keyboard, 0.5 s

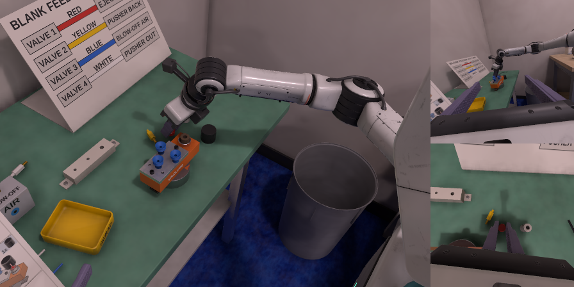R -63 729 699, -34 90 28, 64 0 77, 21. L -79 558 219, 24 7 97, 97 3 -24, 128. Camera 1602, 5 74 67, 100 -7 0

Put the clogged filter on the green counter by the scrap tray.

R> r2 z15
